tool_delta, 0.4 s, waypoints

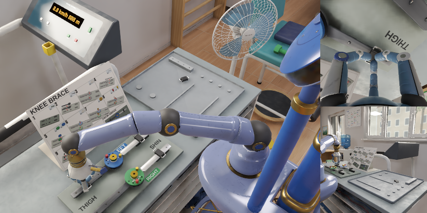R -280 1087 632, 0 100 0, -65 0 -76, 10, tips 0 -14 133, 10 6 133, -11 7 133. Base. Camera 1138, 1 72 69, 100 -1 0

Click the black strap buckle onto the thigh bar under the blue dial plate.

R500500505500500500490t500508499i493496499m507495499 B500500500
